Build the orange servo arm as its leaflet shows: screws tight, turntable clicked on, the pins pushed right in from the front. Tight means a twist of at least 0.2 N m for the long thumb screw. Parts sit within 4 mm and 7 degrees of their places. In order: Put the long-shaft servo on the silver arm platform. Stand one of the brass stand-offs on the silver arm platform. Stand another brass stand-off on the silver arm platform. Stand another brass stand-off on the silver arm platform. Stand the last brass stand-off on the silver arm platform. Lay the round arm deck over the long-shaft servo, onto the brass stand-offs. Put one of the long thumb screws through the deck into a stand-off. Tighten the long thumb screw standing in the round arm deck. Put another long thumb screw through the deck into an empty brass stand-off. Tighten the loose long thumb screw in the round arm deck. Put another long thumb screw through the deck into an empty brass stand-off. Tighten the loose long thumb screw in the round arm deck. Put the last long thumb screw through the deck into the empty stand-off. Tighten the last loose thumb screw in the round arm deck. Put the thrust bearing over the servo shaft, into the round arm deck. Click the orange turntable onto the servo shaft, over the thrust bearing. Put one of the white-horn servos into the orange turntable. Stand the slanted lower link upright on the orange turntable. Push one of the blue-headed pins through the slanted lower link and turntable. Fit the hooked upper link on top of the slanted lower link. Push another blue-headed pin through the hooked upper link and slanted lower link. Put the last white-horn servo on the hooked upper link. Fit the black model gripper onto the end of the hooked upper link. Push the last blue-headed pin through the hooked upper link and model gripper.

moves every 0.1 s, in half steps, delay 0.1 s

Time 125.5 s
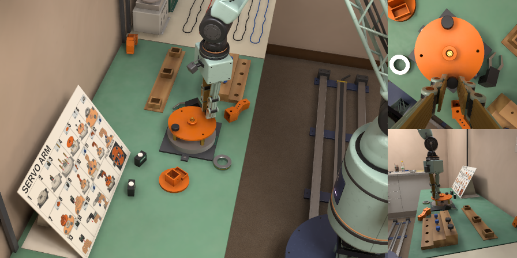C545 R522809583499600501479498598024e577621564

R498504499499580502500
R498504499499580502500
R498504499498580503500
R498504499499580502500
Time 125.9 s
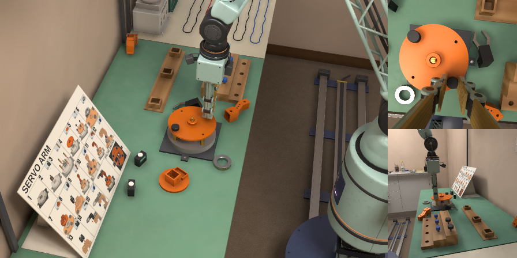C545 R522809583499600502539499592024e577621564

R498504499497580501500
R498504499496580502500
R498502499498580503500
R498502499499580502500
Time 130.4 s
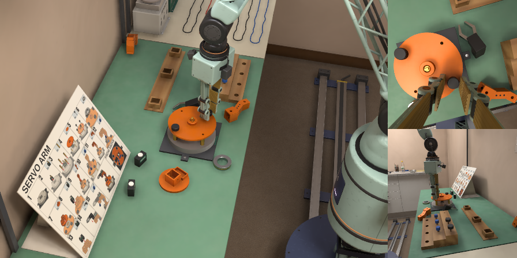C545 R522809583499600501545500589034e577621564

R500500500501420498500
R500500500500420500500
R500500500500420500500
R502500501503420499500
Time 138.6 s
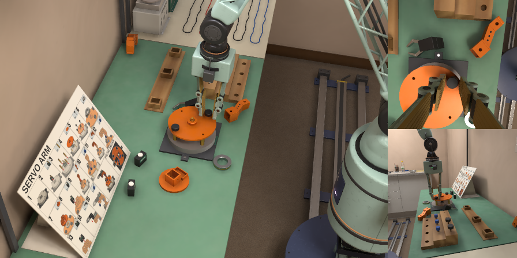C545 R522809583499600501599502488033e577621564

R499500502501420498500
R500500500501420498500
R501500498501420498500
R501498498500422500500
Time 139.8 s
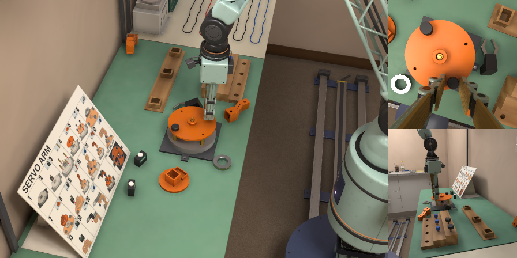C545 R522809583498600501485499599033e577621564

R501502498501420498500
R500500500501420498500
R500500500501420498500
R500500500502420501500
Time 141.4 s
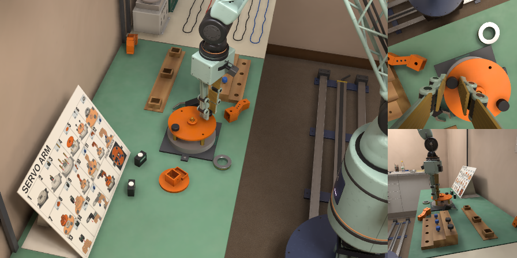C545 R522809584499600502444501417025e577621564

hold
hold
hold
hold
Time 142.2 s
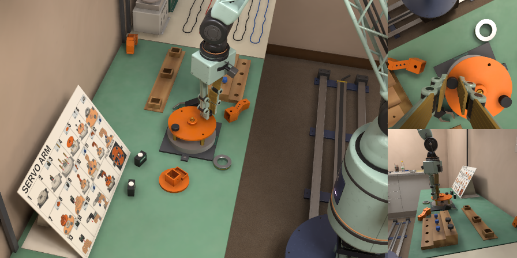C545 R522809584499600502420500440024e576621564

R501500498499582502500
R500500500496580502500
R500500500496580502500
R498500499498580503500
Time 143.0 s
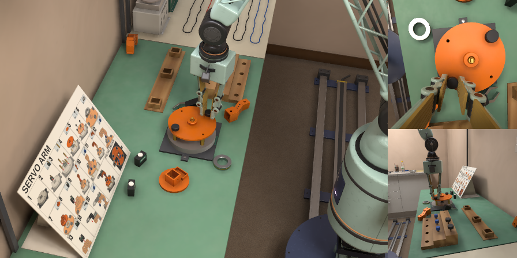C545 R522809583499600500417499556025e577621565

R500500500502580501500
R500500500503578499500
R499500497498578503500
R499500497497580505500
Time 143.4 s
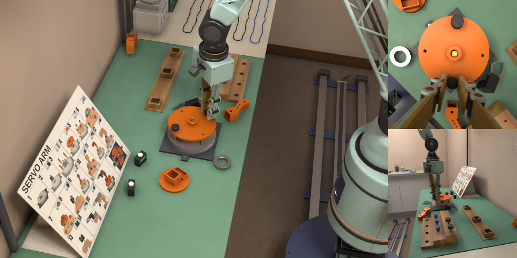C545 R522809583499600501464498593024e577621564

R498500499499582502500
R500498500498580499500
R498498499497580501500
R498498499499580502500
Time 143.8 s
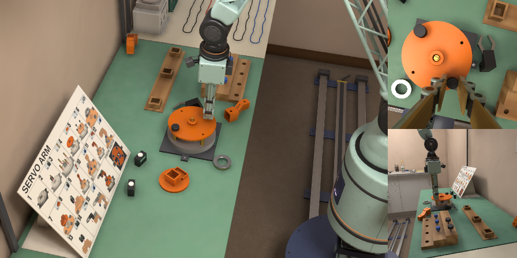C545 R522809583499600502526499597024e576621564

R498498499497580501500
R498498499496580502500
R498498499498580503500
R498498499498580503500
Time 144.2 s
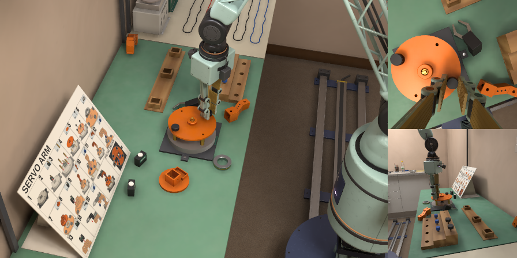C545 R522809583499600502577499564024e576621564

R498498499498580503500
R500498500498580503500
R500498500498580503500
R500498500498580503500
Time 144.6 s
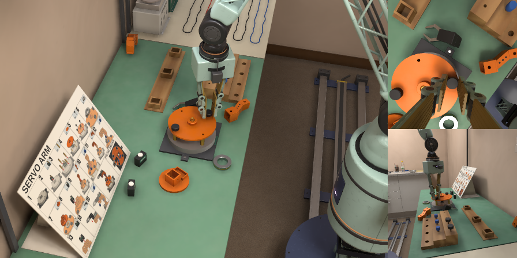C545 R522809584499600502600500508024e576621564

R500498500498580503500
R500498500499580502500
R501498498499580502500
R501498498500580504500
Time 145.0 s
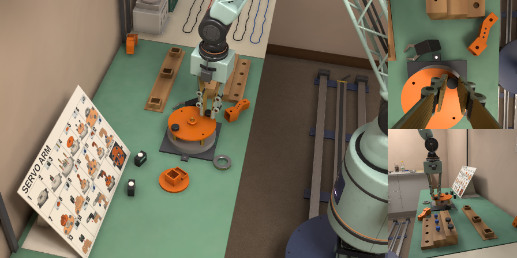C545 R522809584500600501586501449024e576621564

R501498498501580503500
R501498498499580502500
R501498498499580502500
R501498498499580502500
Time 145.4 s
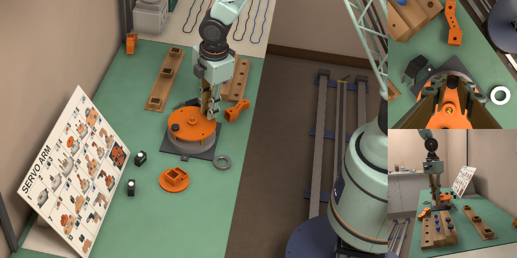C545 R522809584499600501541502409024e576621564

R501498498499580502514
R501498498499566502508
R501498498499546502500
R501500498500526500500
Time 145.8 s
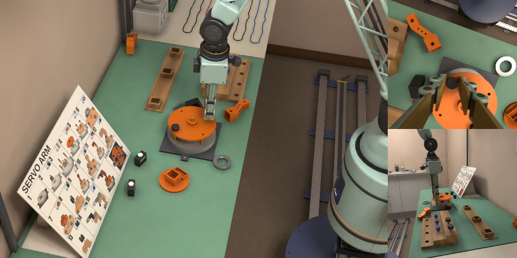C545 R522809584498600501492501400038e577621564

hold
hold
hold
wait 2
R499500502500466500500
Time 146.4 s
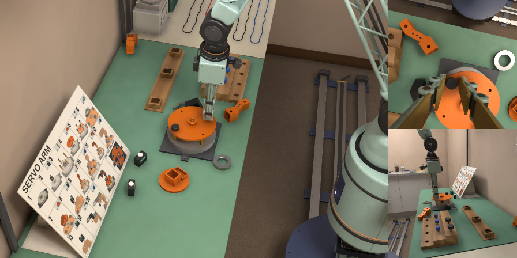C545 R522809583499600502488501401033e577621564

R497500501500432500500
R498500499501420498500
R501500498501418498500
R500500500501420498500
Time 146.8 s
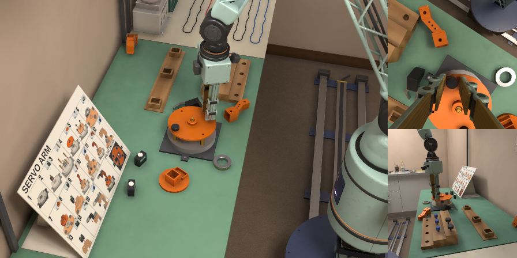C545 R522809583499600501536502407033e576621564

R501500503500420500500
R500500500500420500500
R500500500501420498500
R500500500501420498500
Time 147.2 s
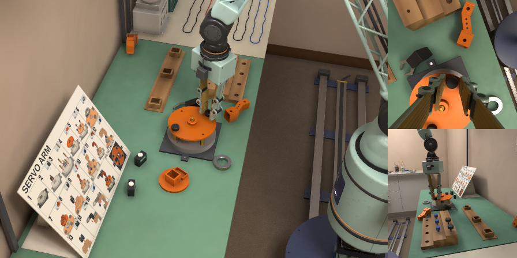C545 R522809584499600501583502444033e577621564

R500500500501420498500
R502500501501420498500
R500500500503420499500
R500500500500420500500
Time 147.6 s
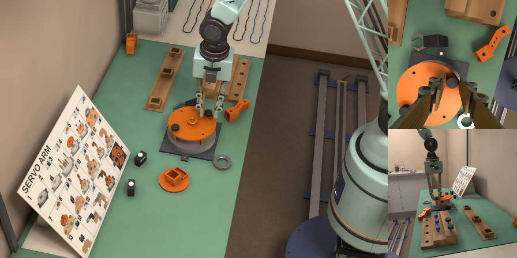C545 R522809584499600501600501503033e576621564

R500500500500420500500
R499500502501420498500
R500500500501420498500
R500500500501420498500
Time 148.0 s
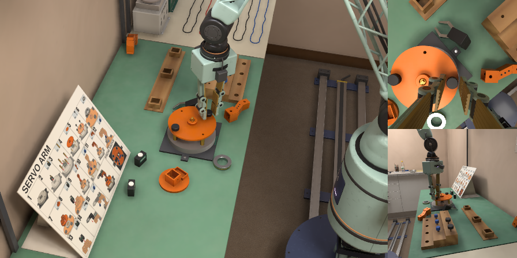C545 R522809583499600501580500560033e577621564

R500500500501420498500
R498500499502420501500
R500500500502420501500
R500500500501420498500
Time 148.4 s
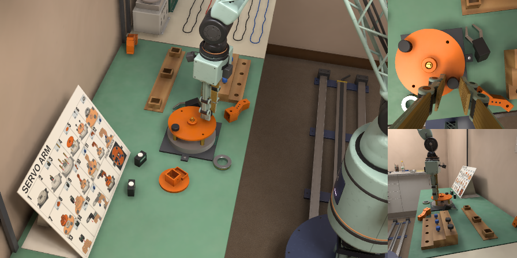C545 R522809583498600501530499595033e577621564

R499500502501420498500
R499500502501420498500
R500500500501420498500
R498500499501420498500
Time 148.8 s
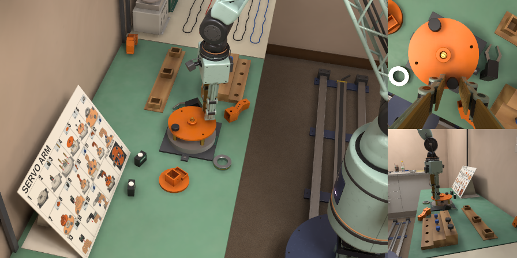C545 R522809583499600501470499595033e576621564

R500500500501420498500
R502498501500422500500
R503498499500420500500
R503500499502420501500
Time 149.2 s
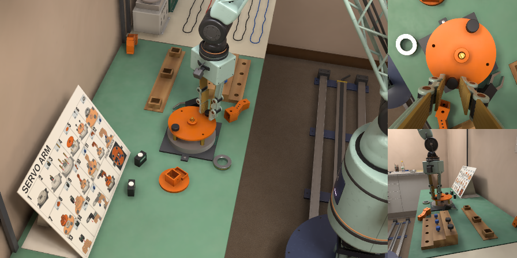C545 R522809583499600501421499561033e577621564

R500502500503420499500
R498502499501420498500
R498500499501420498500
R500500500501420498500
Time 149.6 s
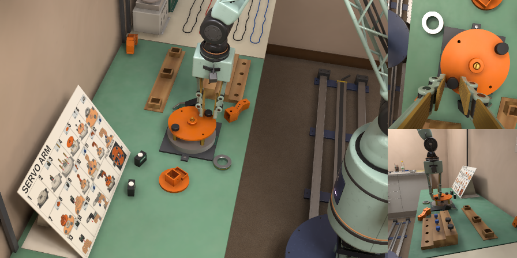C545 R522809583499600501400499503033e576621564

R500500500501420498500
R499500502500420500500
R500500500500420500500
R502500501501422498481
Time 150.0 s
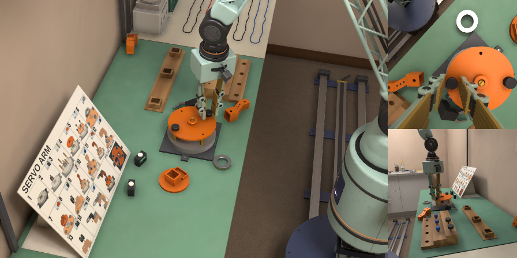C545 R522809584499600501417499445033e577621564

R502500501501434498500
R502500501500454500500
R500500500500474500500
hold
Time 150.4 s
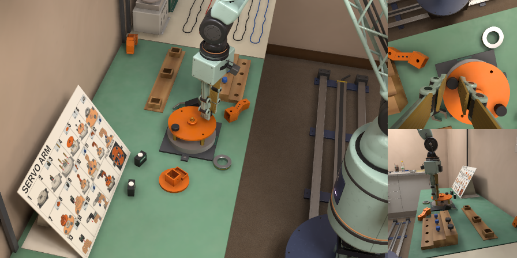C545 R522809584499600501448500415025e577621564

hold
hold
hold
R500502500500534500500
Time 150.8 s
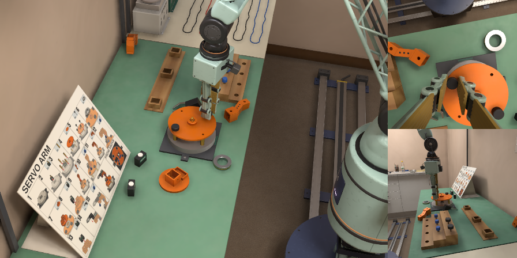C545 R522809584499600501450500414024e577621564

R500502500500568500500
R500502500499580502500
R500502500499580502500
R500502500499580502500
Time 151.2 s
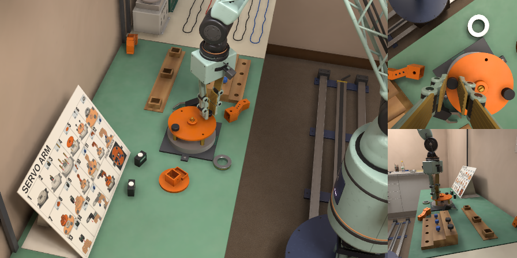C545 R522809584499600501412500453024e576621564

R500500500499582502500
R500500500499582502500
R500500500498580503500
R500500500498580503500
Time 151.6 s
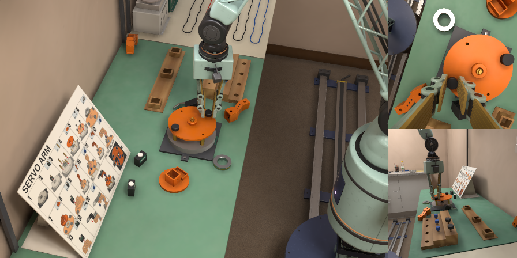C545 R522809583499600501401499513024e576621564

R500500500501580503500
R500500500502580501500
R500500500499580502500
R500500500495580504500
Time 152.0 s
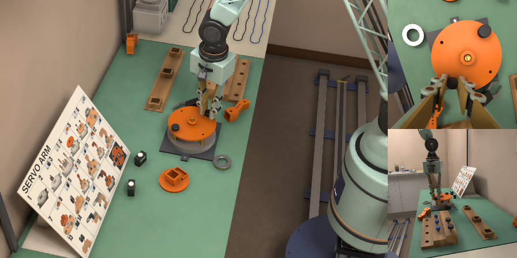C545 R522809583499600501427499568024e576621564

R501500498499580502500
R503500499504580498500
R503500499501580498500
R503500499495580504500
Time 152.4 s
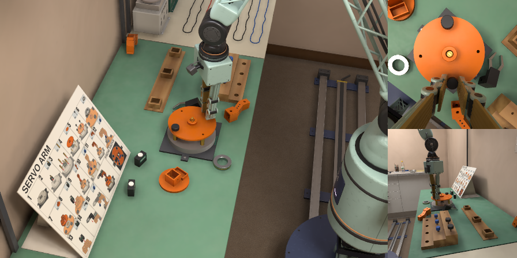C545 R522809583499600502480498598024e576621564

R503500499498580503500
R503500499499580497500
R503500499499580497500
R504500498497580501500
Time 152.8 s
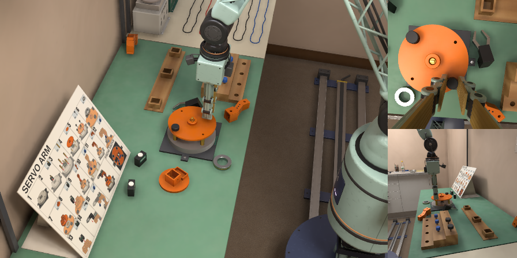C545 R522810583499600502540499592024e576621564

R502500497499580502500
R501500498497580501500
R501500498496580500500
R501500498497580501500
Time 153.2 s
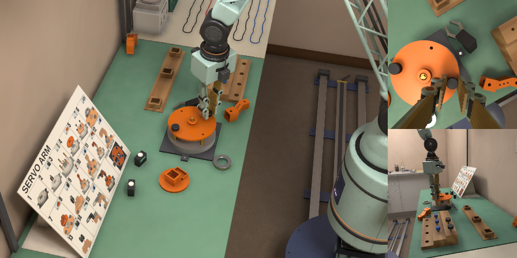C545 R522810584499600502586500552024e576621564

R501500498499580502500
R501500498499580502500
R499500497496578502500
R499500497496580502500
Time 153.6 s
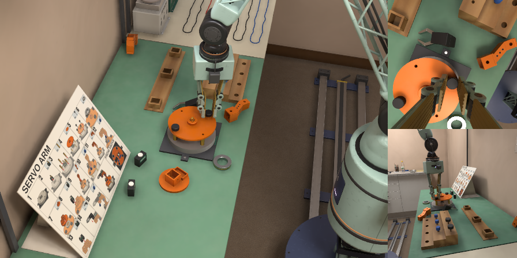C545 R522810584499600501600501493024e576621564

R500500500499580502500
R500500500499580502500
R498500499498580503500
R499500497499580502500
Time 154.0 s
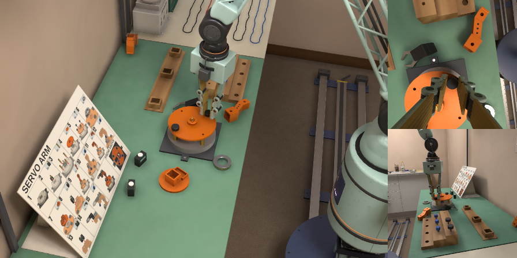C545 R522810584499600500577501436024e576621565

R499500497502580501500
R498500499499580502500
R498500499498578503500
R498500499499578502515
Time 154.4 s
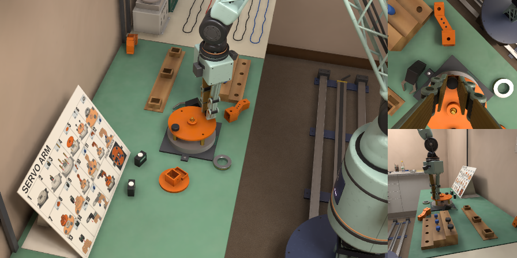C545 R522810584498600501526501403024e577621565

R498500499500566500509
R498500499500546500500
R498500499500526500500
hold
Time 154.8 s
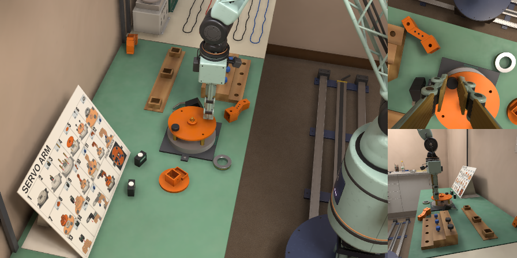C545 R522810584499600501488501401024e576621564

hold
hold
hold
R500500500500494500500
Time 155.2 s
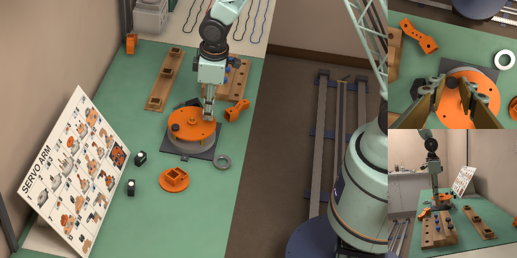C545 R522810584499600501488501401034e576621564

R500500500500466500500
R500500500500436500500
R500500500500420500500
R500500500503418499500
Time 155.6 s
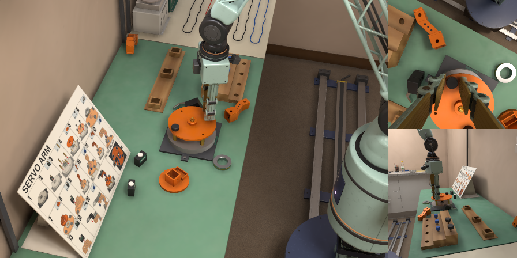C545 R522810584499600501528501404034e576621564

R500500500503420499500
R500500500501420498500
R501500503501420498500
R500500500501420498500
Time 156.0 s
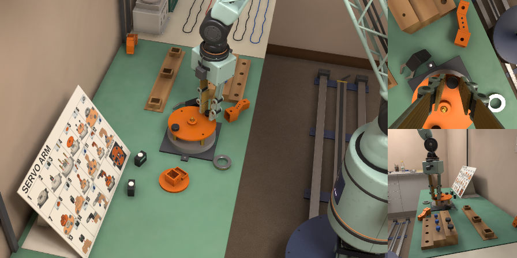C545 R522810584499600501579502438034e576621564

R501500498501420498500
R500500500501420498500
R500500500500420500500
R500500500500420500500
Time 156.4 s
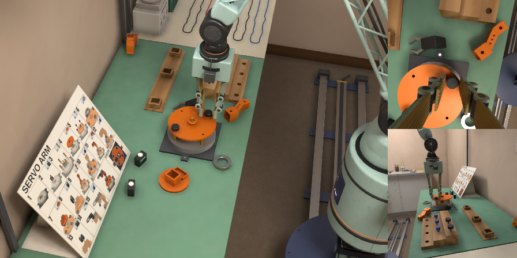C545 R522810584499600501600501495034e576621564

R500500500501420498500
R500500500501420498500
R500500500501420498500
R500500500501420498500
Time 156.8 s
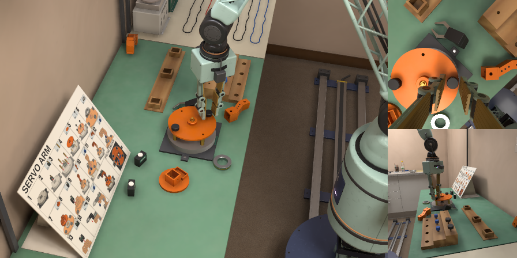C545 R522810583499600501584500554034e576621564

R500500500501420498500
R500500500500420500500
R500498500500420500500
R500500500503420499500
